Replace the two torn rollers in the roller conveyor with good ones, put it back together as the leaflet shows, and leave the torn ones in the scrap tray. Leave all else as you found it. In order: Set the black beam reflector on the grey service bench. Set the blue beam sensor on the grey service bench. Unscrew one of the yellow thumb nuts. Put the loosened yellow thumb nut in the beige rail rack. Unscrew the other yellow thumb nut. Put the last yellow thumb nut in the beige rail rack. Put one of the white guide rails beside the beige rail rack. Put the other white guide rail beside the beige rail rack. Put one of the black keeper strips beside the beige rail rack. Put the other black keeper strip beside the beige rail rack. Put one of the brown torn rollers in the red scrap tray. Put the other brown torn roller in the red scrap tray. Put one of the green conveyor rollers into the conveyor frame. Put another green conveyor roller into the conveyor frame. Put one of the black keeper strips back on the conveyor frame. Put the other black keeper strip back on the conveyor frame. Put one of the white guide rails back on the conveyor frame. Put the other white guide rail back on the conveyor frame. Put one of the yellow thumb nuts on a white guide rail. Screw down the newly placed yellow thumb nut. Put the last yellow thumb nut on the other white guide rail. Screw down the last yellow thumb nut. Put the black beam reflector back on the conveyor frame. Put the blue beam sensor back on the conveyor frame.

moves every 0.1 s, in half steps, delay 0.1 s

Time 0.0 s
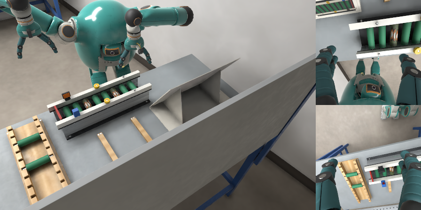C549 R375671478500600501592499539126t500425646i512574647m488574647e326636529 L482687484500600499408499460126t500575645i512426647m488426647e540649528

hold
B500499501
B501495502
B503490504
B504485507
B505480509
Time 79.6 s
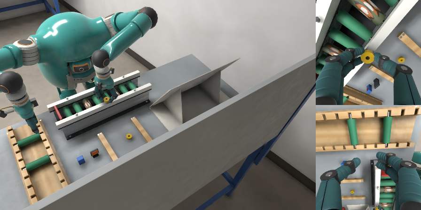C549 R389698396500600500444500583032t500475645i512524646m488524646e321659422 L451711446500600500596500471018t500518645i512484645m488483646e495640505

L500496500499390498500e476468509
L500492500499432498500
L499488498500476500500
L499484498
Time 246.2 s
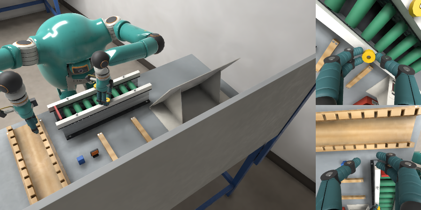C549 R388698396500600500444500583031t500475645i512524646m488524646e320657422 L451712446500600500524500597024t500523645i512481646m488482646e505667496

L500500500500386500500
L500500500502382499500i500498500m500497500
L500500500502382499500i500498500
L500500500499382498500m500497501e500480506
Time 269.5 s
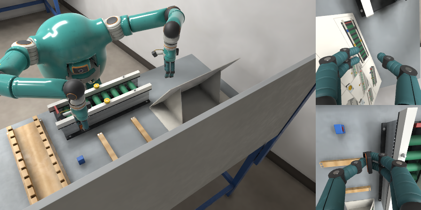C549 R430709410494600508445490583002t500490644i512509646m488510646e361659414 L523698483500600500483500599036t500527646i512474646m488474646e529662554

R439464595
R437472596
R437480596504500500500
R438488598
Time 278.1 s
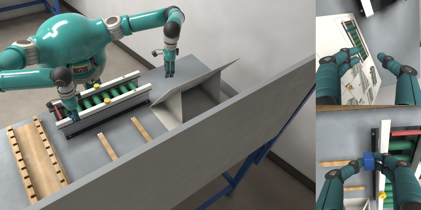C549 R421705417498600503445496583013t500485644i512516646m488515646e349656415 L522698483500600500483500599036t500527646i512474646m488474646e529662554

R490504548503500501500
R496508525
hold
hold
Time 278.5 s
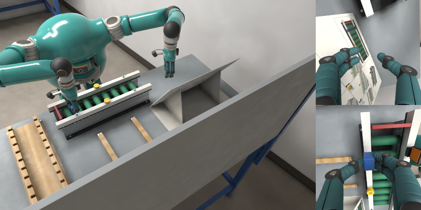C549 R419704426498600504445496583013t500485644i512516646m488515646e347654415 L523698483500600500483500599036t500527646i512474646m488474646e529662554

hold
R502514499503498503500
R502528499506498504500
R502530499
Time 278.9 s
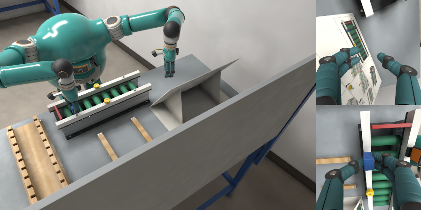C549 R420706426496600505444493583013t500485644i512516646m488515646e348655415 L522698483500600500483500599036t500527646i512474646m488474646e529662554

R500524500
R500516500
hold
hold
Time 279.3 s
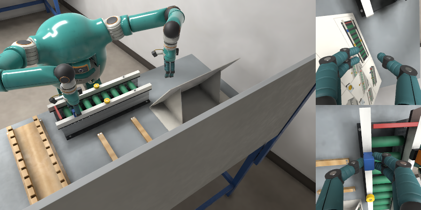C549 R420710426496600506444492583013t500485644i512516646m488515646e348657414 L522698483500600500483500599036t500527646i512474646m488474646e529662554

hold
R500508500
R500514500
R499518498
R499520498
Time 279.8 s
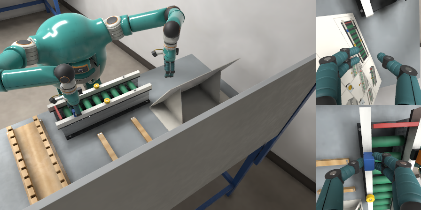C549 R420710426496600506444493583013t500485644i512516646m488515646e348657414 L522698483500600500483501599036t500527646i512474646m488474646e529662554

R499520498
hold
R499510498
R499502498
R500498500
R500492500
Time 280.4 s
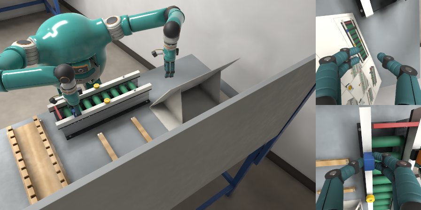C549 R420711426496600507444492583013t500485644i512516646m488516646e348658414 L522698483500600500483500599036t500527646i512474646m488474646e529662554

hold
hold
R499498498t500519491i500484494m500484494
R499500498t500507497i500494498m500494498
Rt500499500i500501500m500501500
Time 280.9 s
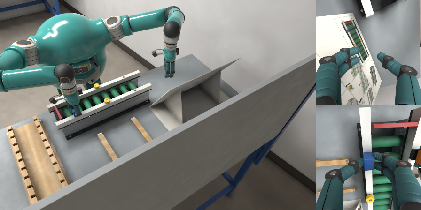C549 R420710426496600506444492583014t500485644i512516646m488516646e348658414 L523698483500600500483500599036t500527646i512474646m488474646e529662554

Rt500498500i500502500m500502500
R500502500t500497500i500503500m500503500
R500502500t500496500i500503500m500503500
Rt500494501i500506500m500506500
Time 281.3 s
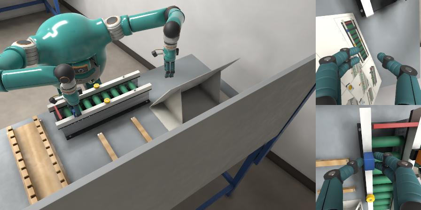C549 R420710426496600506444492583019t500482644i512519646m488518647e348658414 L523698483500600500483500599036t500527646i512474646m488474646e529662554

Rt500495501i500505500
Rt500496501
R500496500
R500478500t500498500
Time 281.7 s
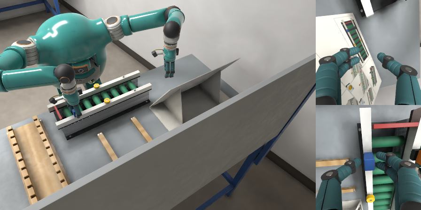C549 R420710426496600506444492583030t500476645i512524646m488524647e348658414 L523698483500600500483500599036t500527646i512474646m488474646e529662554

R497458497t500495500i500504500m500504500e499476509
R483456483t500487500i500512500m500512500
R461466463497500499500t500484500i500516500m500516500
R437478440495500498500
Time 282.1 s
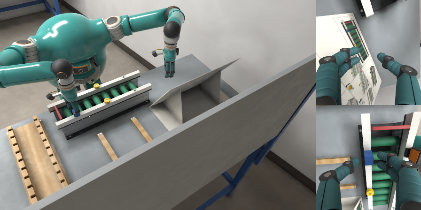C549 R418703425496600506444492583041t500470645i512528647m488528647e347654415 L523698483500600500483500599036t500527646i512474646m488474646e529662554

R418484422495500498500
R409488414495500498500
R411490416494500496500
R422494427495500498500
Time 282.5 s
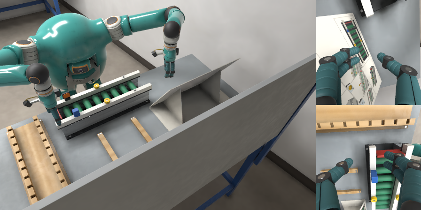C549 R402699409498600503444497583065t500458645i512540646m488540647e330656418 L522698483500600500483500599036t500527646i512474646m488474646e529662554

R438496442496500500500
R467500468
hold
R500500500
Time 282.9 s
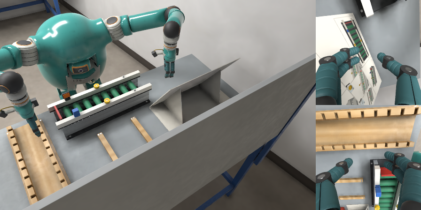C549 R389698396500600500444500583065t500458645i512541646m488541647e321658421 L522698483500600500483500599036t500527646i512474646m488474646e529662554

hold
hold
hold
hold
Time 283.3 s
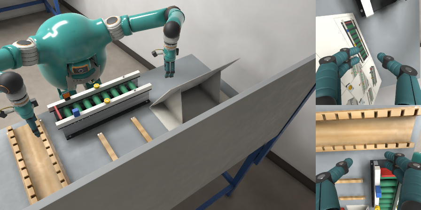C549 R389698396500600500444500583065t500458645i512541646m488541647e321658421 L522698483500600500483500599036t500527646i512474646m488474646e529662554

hold
hold
hold
hold
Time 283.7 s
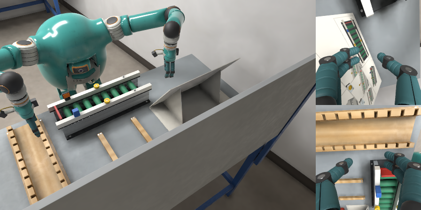C549 R389698396500600500444500583065t500458645i512541646m488541647e321658421 L522698483500600500483500599036t500527646i512474646m488474646e529662554

hold
hold
hold
hold
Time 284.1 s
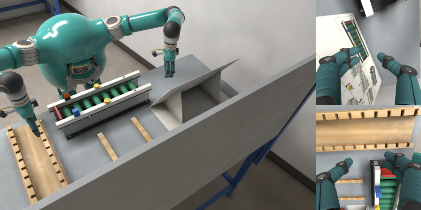C549 R389698396500600500444500583065t500458645i512541646m488541647e321658421 L522698483500600500483500599036t500527646i512474646m488474646e529662554

done
